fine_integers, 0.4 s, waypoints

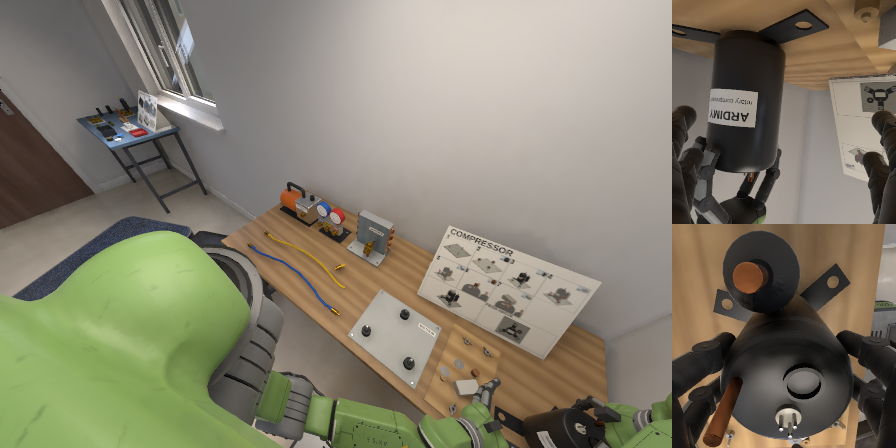R 454 -369 139, 0 0 -100, -100 5 0, 73, tips 19 -43 147, 18 47 147, -18 53 146, -18 -49 147. L 404 -250 106, 71 -61 -35, 63 77 -7, 126, tips 18 74 147, 18 -74 147, -18 -74 147, -18 74 147. Base. Camera 94 49 819, 57 44 -69, 61 -79 0
45449,-36886,13901,-21680,22732,37,7324,1918,-4261,14669,1842,4663,14657,-1842,5279,14634,-1842,-4945,14694,40383,-25029,10645,6189,18662,-5246,12610,1842,7399,14658,1842,-7405,14655,-1842,-7403,14656,-1842,7404,14656,0,0,0

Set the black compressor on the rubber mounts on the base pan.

45766,-36973,13965,-21918,22560,36,5844,1799,-2317,14361,1842,319,13647,-1842,455,13657,-1842,-703,13889,38031,-28695,10245,7499,17713,-5411,12610,1842,7401,14656,1842,-7409,14653,-1842,-7409,14653,-1842,7409,14653,-10,6,1
